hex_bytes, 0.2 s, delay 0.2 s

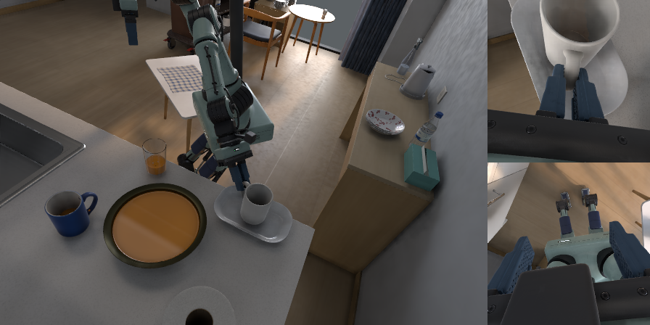R -319 431 998, 0 100 0, -34 0 94, 94. L 96 629 548, 40 71 -58, -82 0 -58, 14. Camera 710, 11 70 71, 99 -15 0

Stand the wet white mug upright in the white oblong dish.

8008008008008008000007FA7FE80280280B804FFE
